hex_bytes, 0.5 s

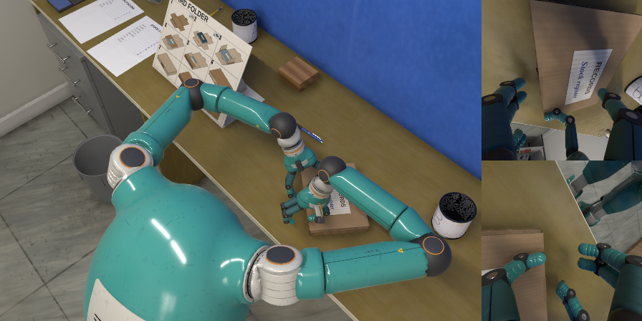R 83 1259 723, -32 95 -4, -94 -32 -13, 44, tips 0 -31 130, 12 30 131, -12 30 131. L 129 1244 818, 37 89 -28, 93 -36 8, 111, tips 0 65 146, 12 -64 147, -12 -64 147. Base. Camera 1302, -5 80 60, 100 7 0

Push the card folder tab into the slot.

832837714805786863A228008008008008008008008008009087F679A8818348091D2800800800800800800800800800800800800
